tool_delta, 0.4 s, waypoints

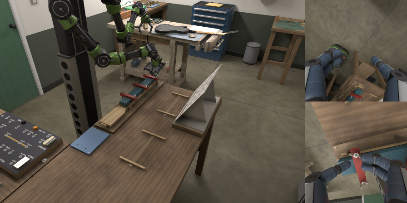R 41 804 1521, 0 100 0, -60 0 -80, 20, tips 0 -19 129, 12 18 131, -12 18 131. L -56 640 2073, 0 100 0, 100 0 2, 71, tips 0 45 145, 12 -43 146, -12 -44 146. Base. Camera 1787, 1 57 82, 100 -2 0

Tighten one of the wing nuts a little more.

R460510495500501445499t500500500i500501500m500500500 L500500500t500501499i500500500m500500500 B500500500
